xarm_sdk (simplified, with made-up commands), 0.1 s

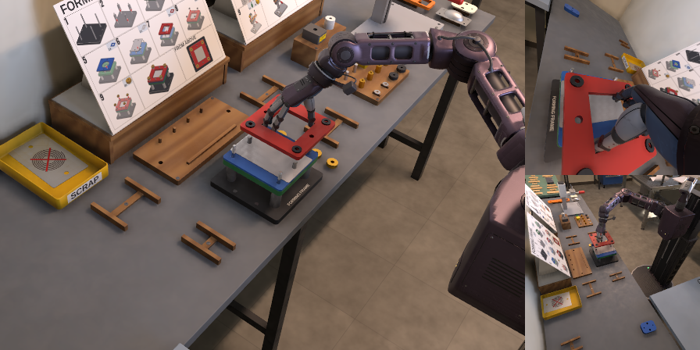R 579 -156 146, -8 -1 -100, 67 74 -6, 81, tips 12 2 106, 21 92 103, 4 106 102, -8 93 101, -16 28 53. Base. Camera 83 892 1080, 34 -64 -69, -82 -56 11
arm.set_servo_cartesian([579.0, -155.7, 145.8, -176.7, -3.2, 138.0])
arm.set_gripper_position(850)
arm.move_thumb(11.6, 1.5, 106.0)
arm.move_index(20.7, 91.6, 103.3)
arm.move_middle(3.6, 106.4, 101.7)
arm.move_ring(-8.1, 93.3, 101.0)
arm.move_little(-15.5, 28.3, 52.7)
base.move(0.0, 0.0, 0.0)

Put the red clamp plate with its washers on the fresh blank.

arm.set_servo_cartesian([581.1, -114.7, 145.8, -177.1, -3.1, 138.0])
arm.move_thumb(14.0, -23.8, 97.5)
arm.move_index(25.1, 96.4, 101.1)
arm.move_middle(9.1, 116.3, 95.7)
arm.move_ring(-18.1, 103.5, 96.2)
arm.move_little(-15.7, 27.6, 53.2)
base.move(-0.1, 0.1, 0.0)
